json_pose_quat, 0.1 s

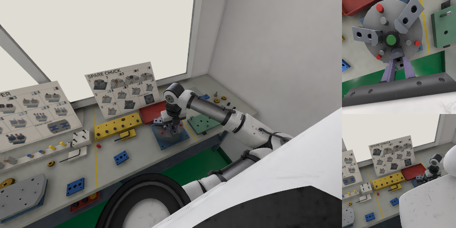R 549 -196 976, 0 0 -100, -13 -99 0, 23. Base. Head -26 49. Camera 240 -34 1477, 60 -29 -75, -44 -90 0
{"arm": {"position": [0.549, -0.196, 0.976], "rotation": [0.001, -0.998, 0.064, -0.002], "gripper": 0.023}, "base": [0.000, 0.000, 0.000], "head": [-0.450, 0.849]}

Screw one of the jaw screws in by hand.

{"arm": {"position": [0.548, -0.197, 0.976], "rotation": [0.001, -1.000, -0.024, -0.002]}}
